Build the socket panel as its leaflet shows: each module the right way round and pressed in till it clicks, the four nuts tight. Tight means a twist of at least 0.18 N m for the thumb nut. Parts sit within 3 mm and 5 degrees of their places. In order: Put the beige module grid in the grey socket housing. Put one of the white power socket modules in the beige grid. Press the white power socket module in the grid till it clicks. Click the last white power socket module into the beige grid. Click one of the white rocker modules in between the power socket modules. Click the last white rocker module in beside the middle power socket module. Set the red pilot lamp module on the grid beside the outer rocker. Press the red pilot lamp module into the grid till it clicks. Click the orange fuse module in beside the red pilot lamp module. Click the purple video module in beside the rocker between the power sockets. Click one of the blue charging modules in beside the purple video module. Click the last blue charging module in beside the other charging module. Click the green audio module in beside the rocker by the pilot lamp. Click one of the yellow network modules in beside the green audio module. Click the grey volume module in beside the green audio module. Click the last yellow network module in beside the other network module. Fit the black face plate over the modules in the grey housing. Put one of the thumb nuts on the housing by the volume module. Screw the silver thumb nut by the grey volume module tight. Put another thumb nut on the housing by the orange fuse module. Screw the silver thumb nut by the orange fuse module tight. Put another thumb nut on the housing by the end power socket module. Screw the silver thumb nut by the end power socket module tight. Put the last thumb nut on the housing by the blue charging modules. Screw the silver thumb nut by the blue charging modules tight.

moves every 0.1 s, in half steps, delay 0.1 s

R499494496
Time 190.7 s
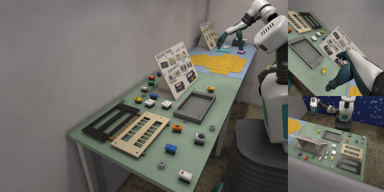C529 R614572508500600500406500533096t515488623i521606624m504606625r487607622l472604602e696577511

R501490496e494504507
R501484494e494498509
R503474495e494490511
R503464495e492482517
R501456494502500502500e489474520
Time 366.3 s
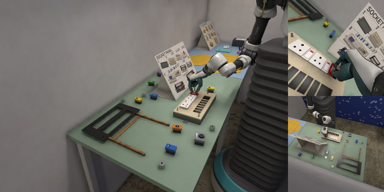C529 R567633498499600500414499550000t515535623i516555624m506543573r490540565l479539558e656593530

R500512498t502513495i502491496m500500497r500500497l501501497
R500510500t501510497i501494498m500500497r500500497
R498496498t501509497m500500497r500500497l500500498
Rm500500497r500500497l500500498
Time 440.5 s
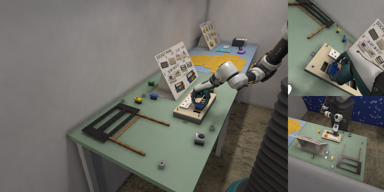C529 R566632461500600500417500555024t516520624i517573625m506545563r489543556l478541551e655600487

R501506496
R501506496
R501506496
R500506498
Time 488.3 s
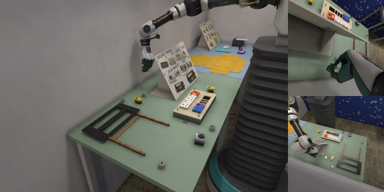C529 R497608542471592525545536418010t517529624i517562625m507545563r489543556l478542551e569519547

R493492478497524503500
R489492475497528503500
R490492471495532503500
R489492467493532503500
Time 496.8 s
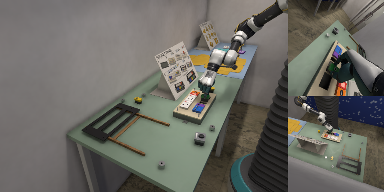C529 R580632481491599506444500417010t517529624i517562625m507545563r489543556l478542551e652558551

R500506498
R500508498
R501506496
R501504496
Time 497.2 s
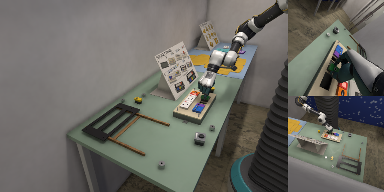C529 R580633481491599506444500417010t517529624i517562625m507545563r489543556l478542551e653560550

R500506498
R500508498
R498508498
R498508498
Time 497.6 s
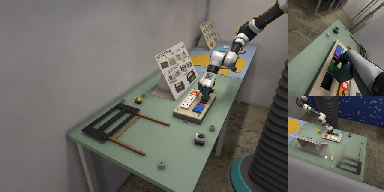C529 R580635481491599506444500417010t517529624i517562625m507545563r489543556l478542551e654561549

hold
Rt502529489i503474489
hold
hold
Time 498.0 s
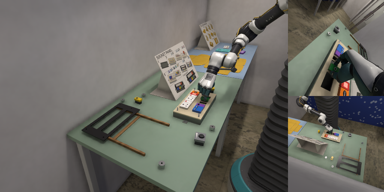C529 R580635481491599506444500417010t517529624i519563625m507545563r489543556l478542551e655563548

hold
R501502496
R501504496
R501506496
R501508496
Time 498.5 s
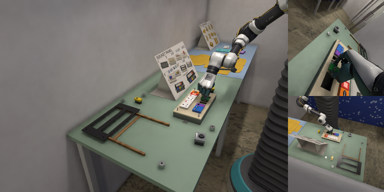C529 R580636481491599506444500417010t518529624i520562625m507545563r489543556l478542551e655563548

R502508498
R502508498
R502510498t503529488i500473488
R502512498
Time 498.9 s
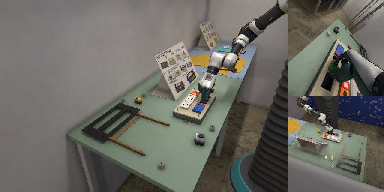C529 R580636481491599506444500417010t518529624i520562625m507545563r489543556l478542551e655563547

hold
R500510498
R500510500
R500510500
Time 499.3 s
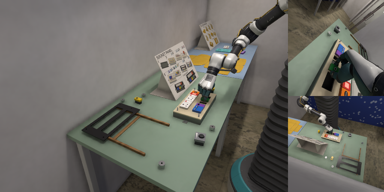C529 R580637481491599506444500417010t517529624i517562625m507545563r489543556l478542551e656564547

R500512498
R500512498
R500514498
Rt504529489i503474489
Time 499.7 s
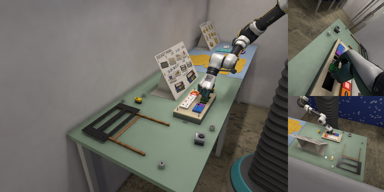C529 R580637481491599506445500417010t517529624i517562625m507545563r489543556l478542551e656565546

R500516498t501528490i503473488
hold
hold
R500514500
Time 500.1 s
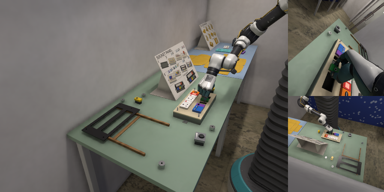C529 R580637481491599506444500417010t516528624i517561625m507545563r489543556l478542551e656565546

R502510500
R502506500
R502504500
R502502500
hold
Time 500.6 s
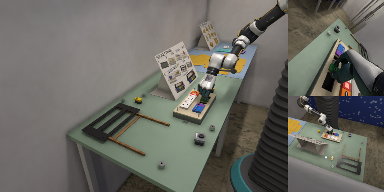C529 R580637481491599506444500417010t516528624i517561625m507545563r489543556l478542551e656565546

hold
R500498498
hold
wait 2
R500498498
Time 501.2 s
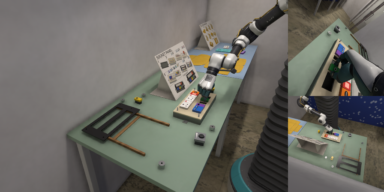C529 R580637481491599506444500417010t516529624i517562625m507545563r489543556l478542551e656564547

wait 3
Rt501526491
Rt501513497i501487496
Rt500499500i500501500
R500498498t500498500i500502500
Rt500496500i501504500
Rt500495500i500506500m500499503r500499502l500499502
Rt499496500i499506500m500498507r500499503l501498503
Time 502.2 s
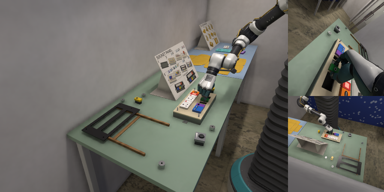C529 R580637481491599506444500417014t516526624i517565625m507545563r489543556l478542551e656564547

Rt499498500i498504500m500499508r500498507l501498506
Rm500499507r500500505l500500504
Rm500500505r500500503l500500503
R502500498r500500502l500500502
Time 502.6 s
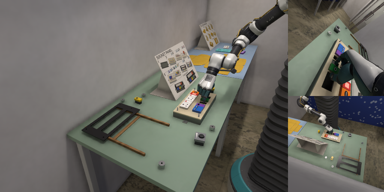C529 R580637481491599506444500417020t516522624i516571625m507543571r490541562l478540556e656564547

Rr500500502
R502496500
R500486498r500500502l501500501
R500480498
